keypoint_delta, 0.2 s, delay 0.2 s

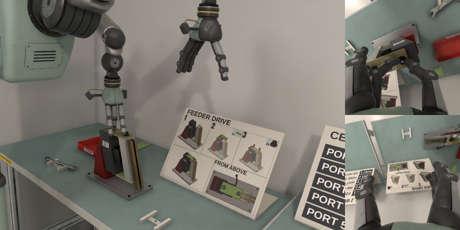R 96 127 905, 0 100 0, -71 0 70, 126, tips 0 -75 145, 23 74 147, 0 74 147, -23 74 147. L -204 374 1112, 0 100 0, -39 0 92, 8, tips 0 14 145, 23 -80 144, 0 -12 147, -23 -84 143. Base. Camera 598, 2 28 96, 100 -6 0

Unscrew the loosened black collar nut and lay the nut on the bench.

R500500500500500500500500500 L499500499500499491502499511t500492497i500500500m500513494r500495497 B500500500
